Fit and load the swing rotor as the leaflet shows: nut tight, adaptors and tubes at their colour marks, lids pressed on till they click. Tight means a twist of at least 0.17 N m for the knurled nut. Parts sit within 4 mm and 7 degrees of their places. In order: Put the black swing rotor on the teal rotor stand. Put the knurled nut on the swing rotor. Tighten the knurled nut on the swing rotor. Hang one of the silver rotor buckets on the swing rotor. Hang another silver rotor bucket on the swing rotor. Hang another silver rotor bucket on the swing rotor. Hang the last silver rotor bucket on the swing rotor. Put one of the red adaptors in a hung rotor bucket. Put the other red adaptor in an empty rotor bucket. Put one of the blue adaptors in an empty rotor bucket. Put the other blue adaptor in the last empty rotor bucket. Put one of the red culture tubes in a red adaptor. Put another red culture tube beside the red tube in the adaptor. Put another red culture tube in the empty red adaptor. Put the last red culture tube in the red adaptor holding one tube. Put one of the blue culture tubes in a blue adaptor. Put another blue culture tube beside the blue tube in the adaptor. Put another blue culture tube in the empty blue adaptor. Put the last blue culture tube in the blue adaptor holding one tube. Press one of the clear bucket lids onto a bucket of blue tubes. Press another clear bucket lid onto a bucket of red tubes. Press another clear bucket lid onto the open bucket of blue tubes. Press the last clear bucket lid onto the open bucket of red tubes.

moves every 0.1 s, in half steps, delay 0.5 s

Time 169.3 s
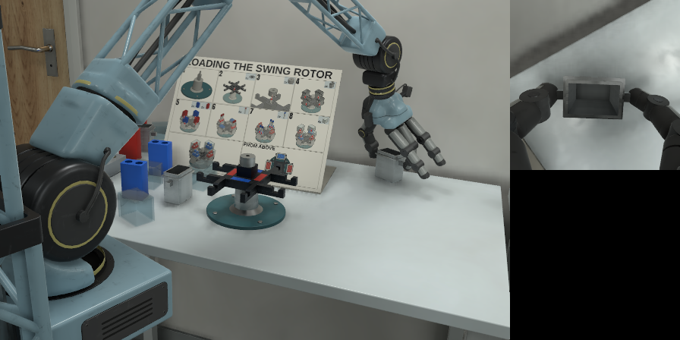C520 R589613580527594520562500422079t500446676i530620661m500548678r470620661e493496497

R499488499i500492505m500487499r500492505
R499484499i500492505r500492505
R499482499i500491504r500491504
R499484499
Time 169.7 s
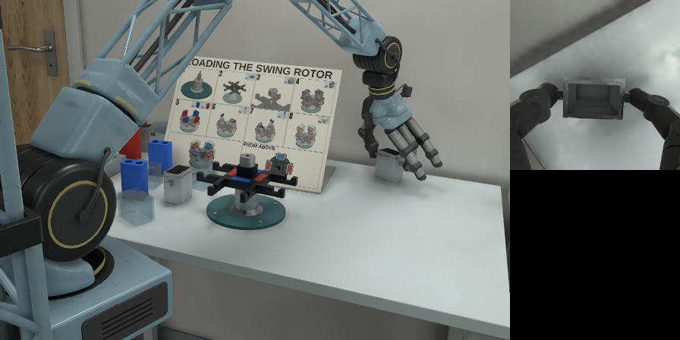C520 R589613580527594520562500422079t500446676i530610668m500548678r470610668e493495498

R499488499t500509500i500495502r500495502
R499492499
R499494499
hold
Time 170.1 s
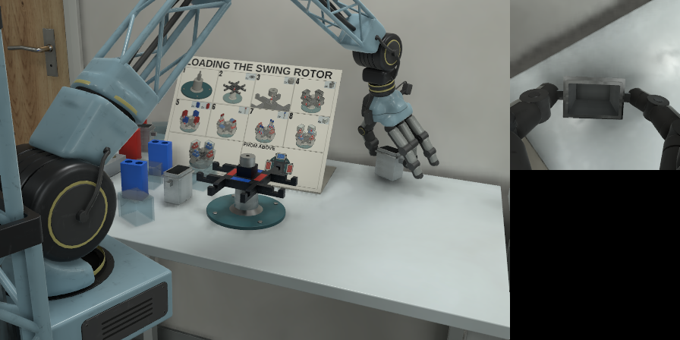C520 R589610579527594520562500422079t500446676i530601674m500549678r470601673e492494497

hold
R500494497500498500500
R502486493501496499500
R502476487501492499500
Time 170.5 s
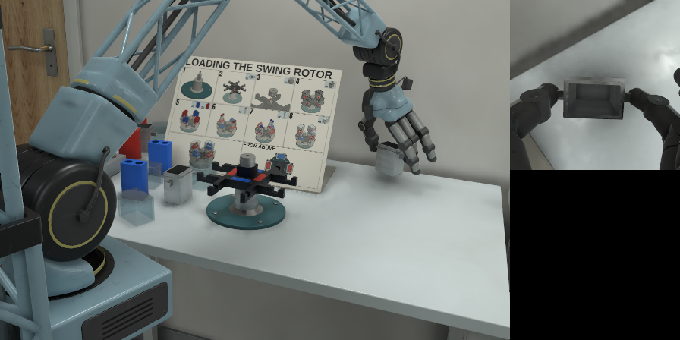C520 R589608579527594520562499422079t500447676i530595676m500549678r470595676e491493496

R502468485500488500500
R501458480499484501500
R500454476501480501500
R493454468501474501500
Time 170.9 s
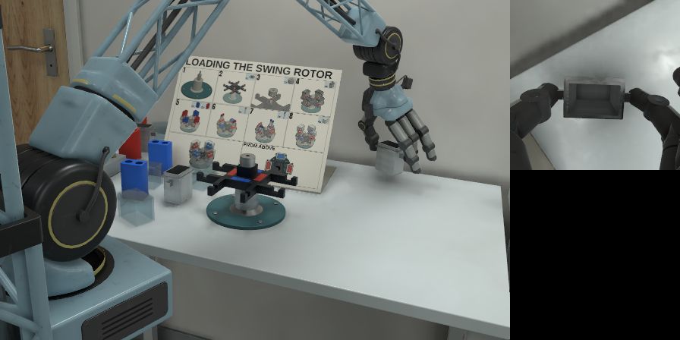C520 R589607579527594521563499422079t500447676i530594676m500549678r470595676e491492495

R485462462500470500500
R476472462500466500500
R474478462500464503500
R472486460500464503500
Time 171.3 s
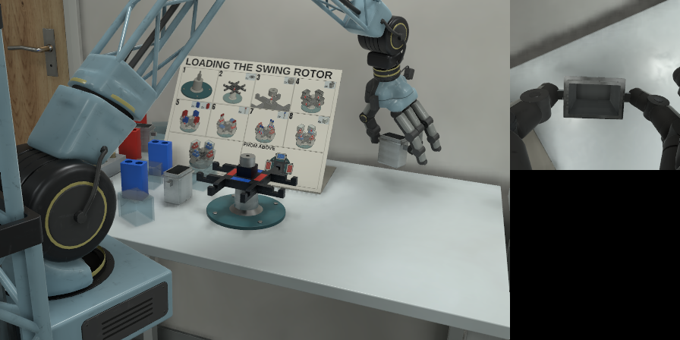C520 R589599575524594524572500430079t500447676i530594676m500549678r470595676e492488488

R469488460500462503500
R467488460499462501500
R468488459500464500500
R467490460501464501500
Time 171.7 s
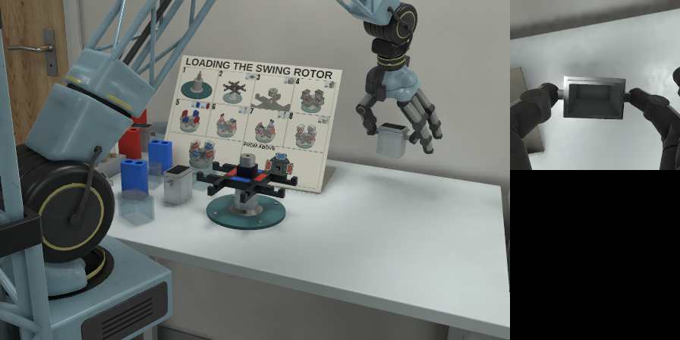C520 R584592566518594529587499450079t500447676i530594676m500549678r470595676e493481476

R467488457500462503500
R467488460500462503500
R467488463500462503500
R465490461499464501500
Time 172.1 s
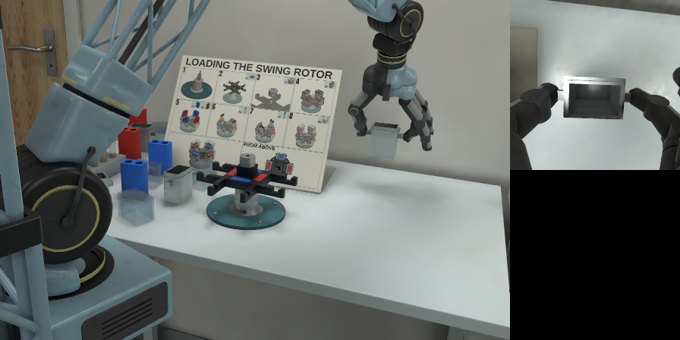C520 R577590558509594533597499476079t500447676i530594676m500549678r470595676e493476466

R468490462499464501500
R467488460500462503500
R469490460500462503500e491490481
R469490460499464501500e488490487
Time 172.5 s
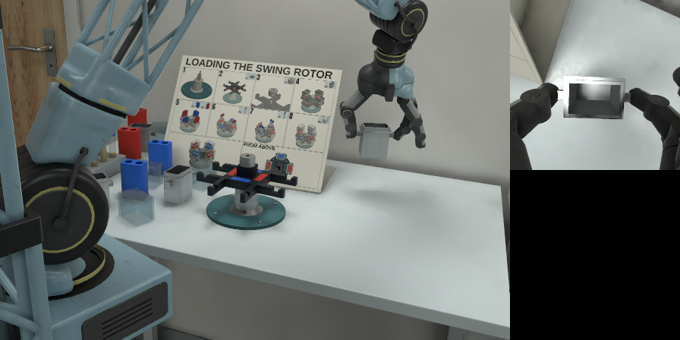C520 R570588550499594534600500504079t500447676i530594676m500549678r470595676e492473457

R465492464499464501500e485490492
R462494461499462501500e480490496
R457494461499462501500e479488492
R447494462499464501500
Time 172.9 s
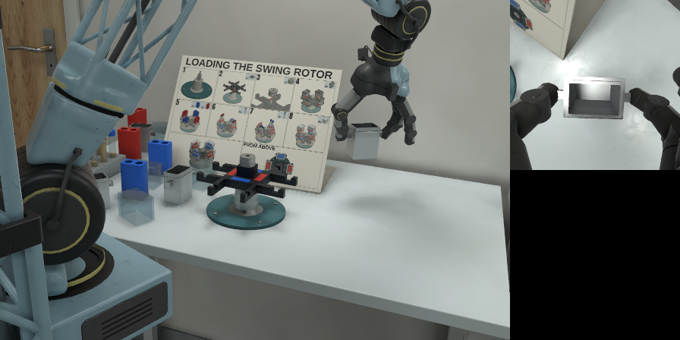C520 R563586541490594533595500532079t500447676i530594676m500549678r470595676e490470451

R438496461499464501500
R430498464499464501500e462484488
R425500465499466501500
R428500468499468501500
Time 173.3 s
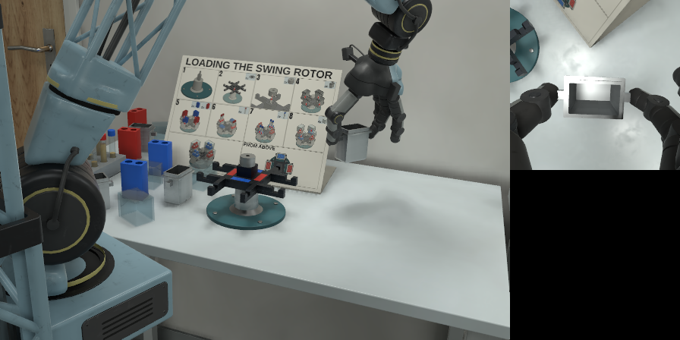C520 R554584533481594528582500557079t500447676i530594676m500549678r470595676e486467449

R434498471499472501500
R440500476500476503500
R446504479500478503500
R454506482499480501500
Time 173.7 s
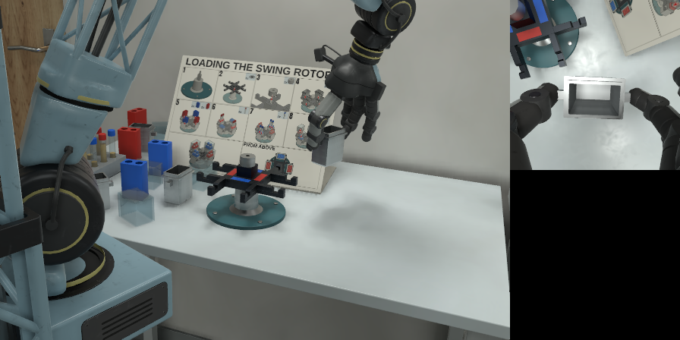C520 R539584525475594522565500576079t500447676i530594676m500549678r470595676e478463445

R463508485499484501500
R475514490499490501500
R488518492499494501500
R494516497
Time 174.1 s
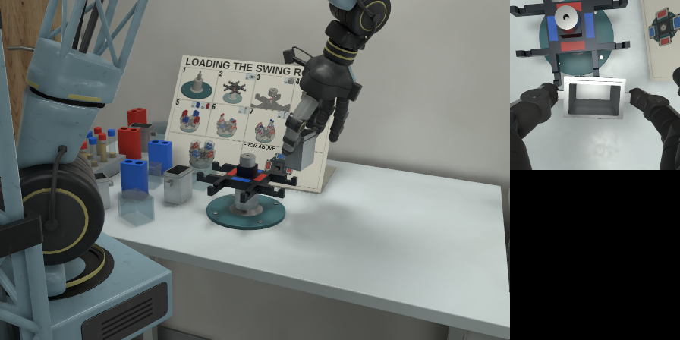C520 R526584519470594517549500587079t500447676i530594676m500549678r470595676e471461442

R499512499
hold
R501502501
hold
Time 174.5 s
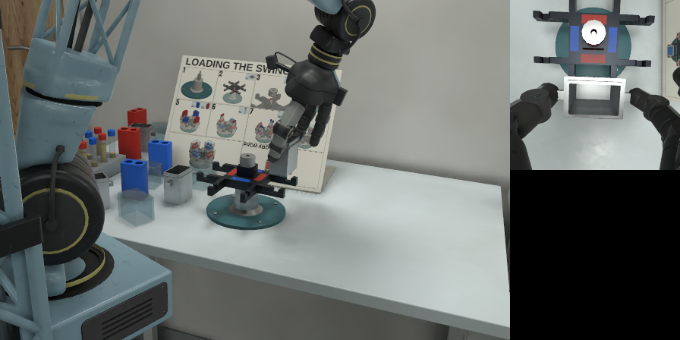C520 R520587516469594513541501591079t500447676i530594676m500549678r470595676e469460442

hold
hold
R501502499501500499500
R503504497
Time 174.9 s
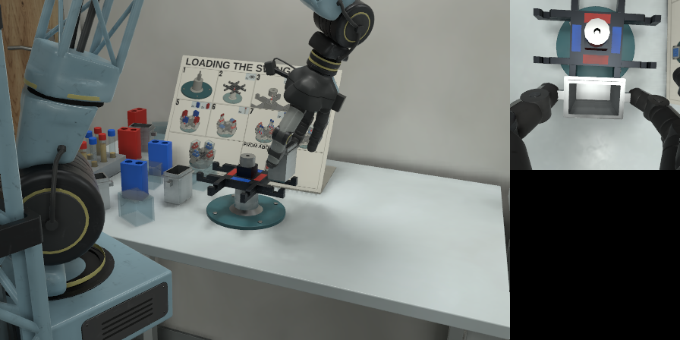C520 R520589516468594513541501591079t500447676i530594676m500549678r470595676e470460442

R502506496501500499500
R500510497501500499500
R501510499501500499500
R501510499
R500510497
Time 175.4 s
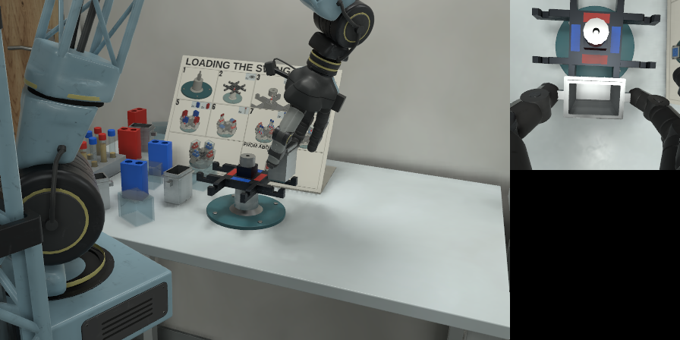C520 R520590516469594514541500591079t500447676i530594676m500549678r470595676e470460442

R499510499
R500510500
R500510500
R500510500
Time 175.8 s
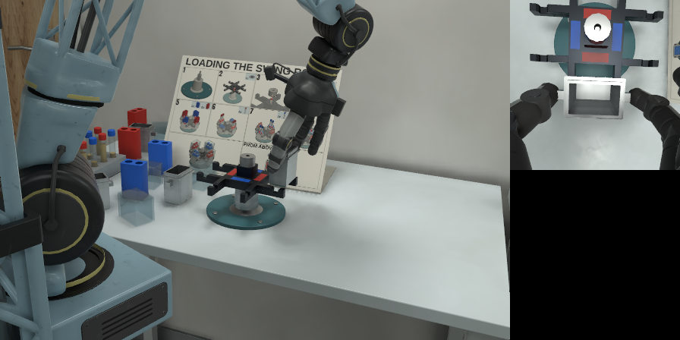C520 R520592516470594515541499591079t500447676i530594676m500549678r470595676e471461442

R500508500
R500508500
R501510499
R501510499
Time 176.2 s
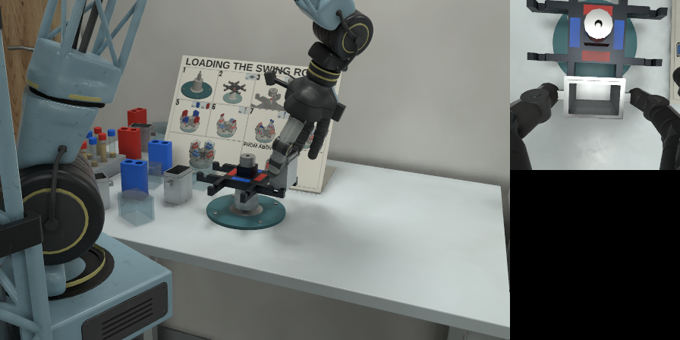C520 R520594516470594514541499591079t500447676i530594676m500549678r470595676e472461443

R500510500
R499510499
R499510499
R500510500
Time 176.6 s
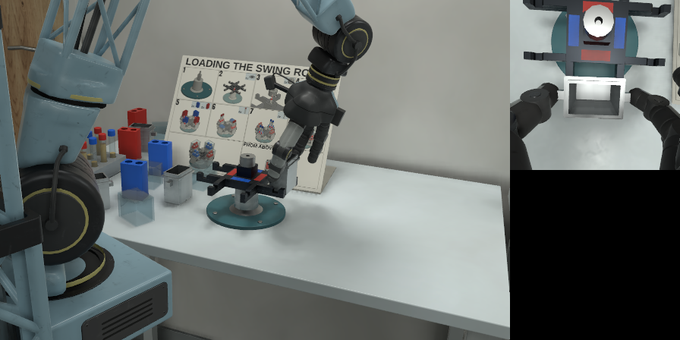C520 R520596516470594514541499591079t500447676i530594676m500549678r470595676e473462443

R500510500
R500510500
R499508499
R499510499
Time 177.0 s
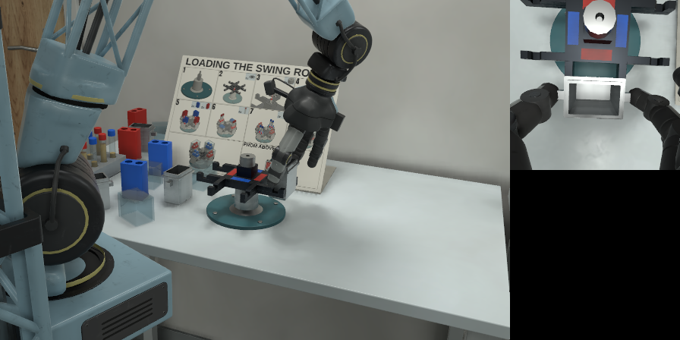C520 R520599516470594514541499591079t500447676i530594676m500549678r470595676e475462444

R500510500
R500510500
R501510499
R501510499
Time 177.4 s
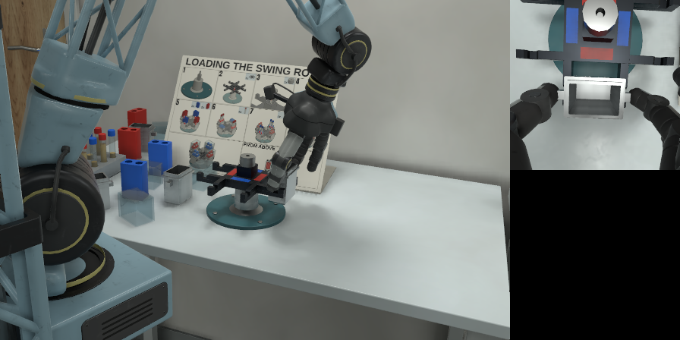C520 R520601516470594514541499591079t500447676i530594676m500549678r470595676e476463444

R501508499
R500506500
R500506500
hold
